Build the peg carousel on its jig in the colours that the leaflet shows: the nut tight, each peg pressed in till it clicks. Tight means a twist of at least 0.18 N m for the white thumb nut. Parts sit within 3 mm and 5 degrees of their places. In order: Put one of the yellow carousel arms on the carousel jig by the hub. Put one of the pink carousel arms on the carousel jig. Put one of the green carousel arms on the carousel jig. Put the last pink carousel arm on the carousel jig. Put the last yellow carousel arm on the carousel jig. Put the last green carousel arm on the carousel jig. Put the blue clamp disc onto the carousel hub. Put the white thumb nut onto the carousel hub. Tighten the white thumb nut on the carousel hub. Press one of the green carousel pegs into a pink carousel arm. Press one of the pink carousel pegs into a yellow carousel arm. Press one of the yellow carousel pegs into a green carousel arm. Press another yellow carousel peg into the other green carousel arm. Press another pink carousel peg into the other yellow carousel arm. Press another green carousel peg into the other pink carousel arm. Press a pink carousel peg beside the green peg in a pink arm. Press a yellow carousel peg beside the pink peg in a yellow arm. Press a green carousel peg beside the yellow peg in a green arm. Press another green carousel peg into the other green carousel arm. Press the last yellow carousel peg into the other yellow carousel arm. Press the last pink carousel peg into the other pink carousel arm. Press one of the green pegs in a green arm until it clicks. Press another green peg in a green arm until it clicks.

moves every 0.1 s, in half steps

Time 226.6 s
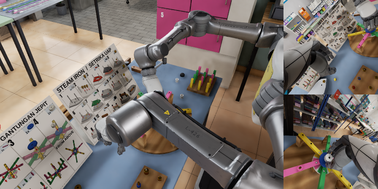C541 R512667426500600500528500404024t515527634i526569635m507567635r489543571e565608508 L477638353500600500561500421032t515473634i525425635m507425635r489456571e565590285

R503498501501552502500t501513497m500495498r500500497e517466533
R504498501501558502500t501513497i499494499m499494498r500500497e520450531
R504498501498560501500t501512497i499494498r500500497e520442523
R504498501498560501500t501512497r500500497
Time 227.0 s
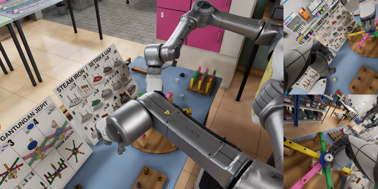C541 R512668426500600501486501401023t515528634i525568635m506566635r489544567e569598515 L477638353500600500561500421032t515473634i525425635m507425635r489456571e565591285

R504498501499560503500t501513497m500495498r500500497
R503498501501560502500t500513497r500501497
R504496501500558500500t500513497i500495499r500501497e511434475
R506498500498556501500t500513497r500501497e504488501
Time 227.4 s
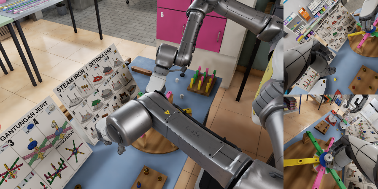C541 R512668426501600501449502414022t515529634i525569635m507566635r489544563e573580511 L477638353500600500561500421032t515473634i525425635m507425635r489456571e565590285

R505498503499558503500t500513497r500501498
R503498501499560503500t500513497
R502498499499560503500t500512497i499494498r500502499
R503498497501560502500t500512497
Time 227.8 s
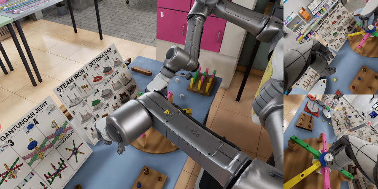C541 R512667427500600500414500449022t515529634i526569635m507567635r489546561e572586514 L477638353500600500561500421032t515473634i525425635m507425635r489456571e565590285

R504500499501560502500t500512497e483510472
R504498499501560502500t500512497
R504498499500560500500t500512497m500495498
R502498499500560500500t500512497
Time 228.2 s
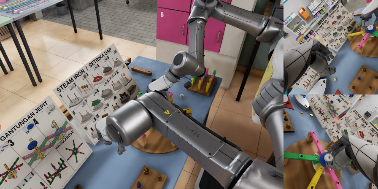C541 R512668427500600500400500493022t515529634i526568635m507566635r489547560e569588508 L477638353500600500561500421032t515473634i525425635m507425635r489456571e565590285

R502498499503560501500t500512497e482494443
R502498499503560501500t500513497e483492438
R502500499502560499500t500513497i499495499e483496440
R503500501502560499500t500513497e485500440
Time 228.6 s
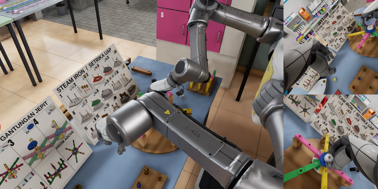C541 R512668427501600500407501537022t515528634i526568635m507566635r489547560e565587497 L477638353500600500561500421032t515473634i525425635m507425635r489456571e565590285

R503500501503560501500t500513497e485504440
R502500499503560501500t500513497m500496499e485508440
R503498501502560499500t500513497e488510441
R503498501502560499500t499513497e491512444
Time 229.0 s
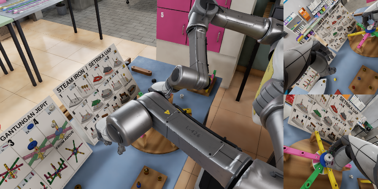C541 R513668427500600500433500574022t515529634i526568635m507566635r489547560e563587486 L477638353500600500561500421032t515473634i525425635m507425635r489456571e565590285

R503500501503560501500t499513496e491514446
R503500501503552501500t499513496
R503500501500540500500t499513497
R503500501500524500500t499513497
